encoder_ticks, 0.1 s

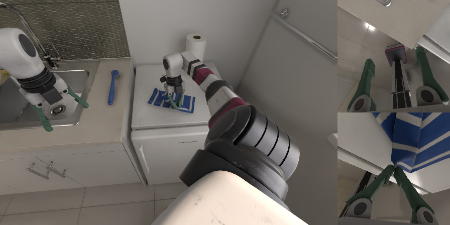R joints 26 54 55 -130 109 4, 385 -460 910, -25 11 -96, -41 -91 0, 2. L joints 89 -8 28 -164 109 -149, 522 -78 1095, 0 0 -100, 0 -100 0, 100. Torso joints 811. Camera 99 -58 1454, 41 -49 -77, -77 -64 0
2342,2666,2676,569,3286,2095,2,3060,1960,2370,184,3291,357,100,811

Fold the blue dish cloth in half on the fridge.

2371,2682,2641,537,3299,1966,5,3060,1960,2369,184,3291,357,100,811
